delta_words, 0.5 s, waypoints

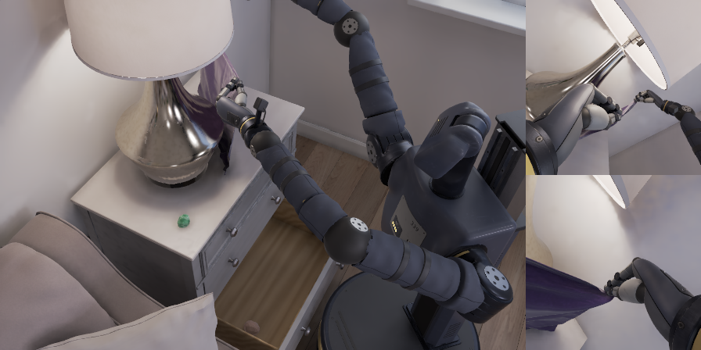R -173 904 1442, -38 92 11, -92 -38 -2, 0, tips 15 44 125, 25 48 125, 7 52 127, -10 43 56, -22 42 51. L -59 905 1103, 15 3 99, 99 2 -15, 0, tips 17 -43 125, 25 -51 126, 6 -46 125, -10 -43 56, -22 -42 51. Camera 2007, 1 75 66, 100 -1 0

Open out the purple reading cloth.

R right 124 down 117 away 46 tipnear 10 ccw 6 tipright 9 open 1t505537480i493484492m497481488r500500500l500500500 L right 123 down 117 away 44 tipnear 5 cw 16 tipright 3t503466481i494519491m497515489r500500500l501501501
